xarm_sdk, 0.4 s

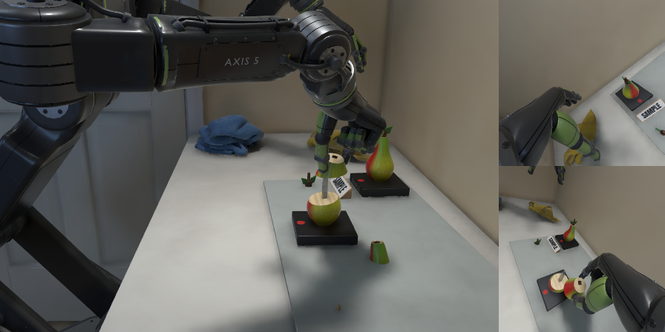R 497 -255 159, -12 22 -97, 77 64 5, 19, tips 15 23 124, 16 69 125, 7 45 62, -10 43 56, -22 42 51. L 548 155 251, 0 0 -100, -100 0 0, 96, tips 15 12 123, 21 -106 124, 4 -106 125, -13 -107 122, -28 -104 102. Base. Camera 391 -930 382, -4 95 -32, 100 4 -1
right.set_servo_cartesian([497.1, -254.8, 159.5, 176.9, -14.0, 130.3])
right.set_gripper_position(170)
right.move_thumb(15.1, 22.6, 124.2)
right.move_index(15.8, 68.9, 125.3)
right.move_middle(6.6, 44.6, 62.4)
right.move_ring(-10.2, 43.4, 55.5)
right.move_little(-21.9, 42.0, 51.1)
left.set_servo_cartesian([548.0, 155.0, 250.9, 179.9, 0.1, -90.0])
left.set_gripper_position(850)
left.move_thumb(15.1, 12.0, 123.1)
left.move_index(21.1, -105.6, 124.2)
left.move_middle(4.0, -106.2, 125.3)
left.move_ring(-12.6, -106.9, 121.5)
left.move_little(-28.2, -104.4, 102.2)
base.move(0.0, 0.0, 0.0)

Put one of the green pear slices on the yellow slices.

right.set_servo_cartesian([492.5, -211.5, 163.9, 174.9, -12.5, 152.8])
right.set_gripper_position(39)
right.move_thumb(17.1, 40.8, 119.4)
right.move_index(18.0, 50.3, 120.1)
right.move_middle(6.6, 44.5, 63.1)
right.move_ring(-10.3, 43.7, 55.3)
right.move_little(-21.4, 41.9, 51.3)
left.set_servo_cartesian([548.1, 155.3, 250.7, 179.9, 0.0, -90.0])
base.move(-0.1, 0.0, 0.0)
